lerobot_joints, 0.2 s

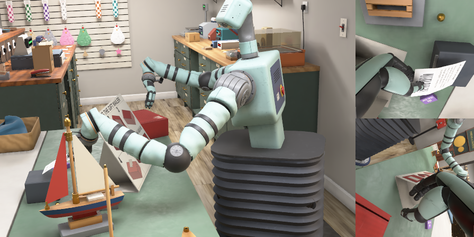R joints 63 41 -22 66 144 -128 -58, 574 -187 171, 24 25 -94, -62 78 5, 28, tips 13 19 104, 18 59 105, 3 60 105. L joints 28 54 7 90 98 -95 -151, 590 443 143, 92 -25 -29, 34 19 92, 0, tips 12 -35 104, 18 -41 105, 5 -43 105. Torso joints 232. Base. Camera -271 1699 664, 34 -90 -26, -94 -34 -4
{"right_j1.pos": 63.3, "right_j2.pos": 41.4, "right_j3.pos": -21.6, "right_j4.pos": 66.4, "right_j5.pos": 143.8, "right_j6.pos": -127.7, "right_j7.pos": -57.9, "right_grip.pos": 35, "right_thumb_x.pos": 12.9, "right_thumb_y.pos": 18.9, "right_thumb_z.pos": 104.4, "right_index_x.pos": 17.9, "right_index_y.pos": 59.4, "right_index_z.pos": 105.3, "right_middle_x.pos": 3.3, "right_middle_y.pos": 59.7, "right_middle_z.pos": 105.1, "left_j1.pos": 27.6, "left_j2.pos": 54.2, "left_j3.pos": 7.3, "left_j4.pos": 90.0, "left_j5.pos": 97.6, "left_j6.pos": -95.1, "left_j7.pos": -151.4, "left_grip.pos": 0, "left_thumb_x.pos": 12.4, "left_thumb_y.pos": -34.7, "left_thumb_z.pos": 104.0, "left_index_x.pos": 17.9, "left_index_y.pos": -40.6, "left_index_z.pos": 105.0, "left_middle_x.pos": 4.9, "left_middle_y.pos": -42.6, "left_middle_z.pos": 105.3, "t1.pos": 232.2, "forward.pos": 0.0, "left.pos": 0.0, "turn_left.pos": 0.0}

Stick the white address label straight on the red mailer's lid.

{"right_j1.pos": 63.2, "right_j2.pos": 41.5, "right_j3.pos": -21.6, "right_j4.pos": 66.8, "right_j5.pos": 143.9, "right_j6.pos": -127.6, "right_j7.pos": -57.7, "right_grip.pos": 35, "right_thumb_x.pos": 13.1, "right_thumb_y.pos": 18.7, "right_thumb_z.pos": 104.4, "right_index_x.pos": 17.9, "right_index_y.pos": 59.6, "right_index_z.pos": 105.3, "right_middle_x.pos": 3.3, "right_middle_y.pos": 59.4, "right_middle_z.pos": 105.2, "left_j1.pos": 27.0, "left_j2.pos": 54.8, "left_j3.pos": 7.9, "left_j4.pos": 90.6, "left_j5.pos": 98.4, "left_j6.pos": -95.4, "left_j7.pos": -151.3, "left_grip.pos": 0, "left_thumb_x.pos": 17.7, "left_thumb_y.pos": -66.3, "left_thumb_z.pos": 84.5, "left_index_x.pos": 14.5, "left_index_y.pos": -17.5, "left_index_z.pos": 91.2, "left_middle_x.pos": 4.1, "left_middle_y.pos": -30.8, "left_middle_z.pos": 98.8, "t1.pos": 232.2, "forward.pos": 0.0, "left.pos": 0.3, "turn_left.pos": 0.0}
